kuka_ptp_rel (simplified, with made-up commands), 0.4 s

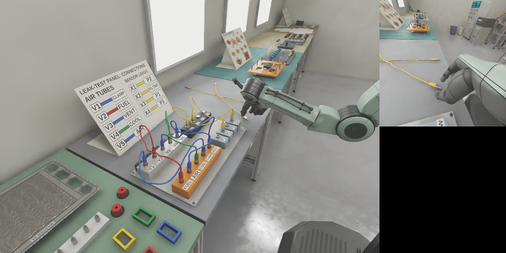R joints -9 17 91 -48 -107 122, 616 -94 907, 41 -24 -88, -48 -88 1, 16, tips 19 31 149, 21 81 150, 8 52 90, -13 48 80. Torso joints 692. Base. Camera 374 808 1410, 45 -70 -55, -85 -53 -2

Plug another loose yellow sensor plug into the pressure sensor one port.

PTP_REL {A1 0.56, A2 1.67, A3 -4.64, A4 -0.05, A5 -1.08, A6 4.61}
GRIP(16.8)
